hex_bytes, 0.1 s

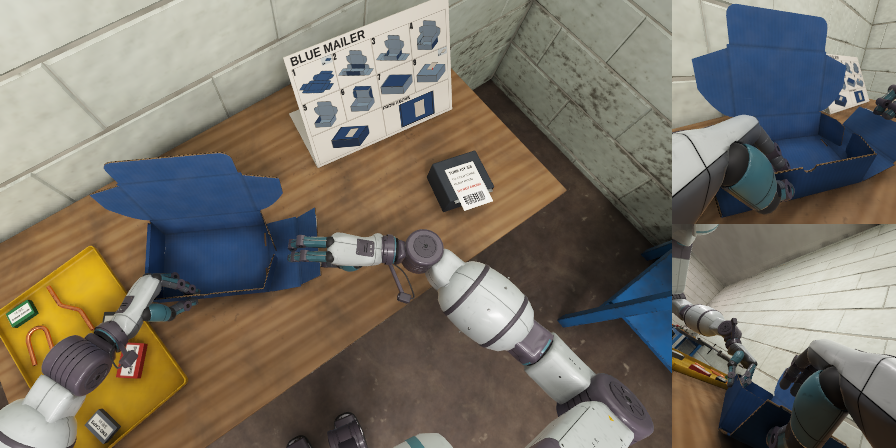R -69 876 227, -82 57 5, -57 -82 4, 58, tips 21 18 153, 30 96 154, 6 96 155. L -335 921 151, 56 81 15, 11 11 -99, 0, tips 22 -47 153, 30 -64 155, 5 -64 154. Base. Camera 978, 0 94 33, 100 0 0

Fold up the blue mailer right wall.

8078307F9800800800A3780A80E812800800800800800800800800800800800800FFF800800800800800800800800800800800800
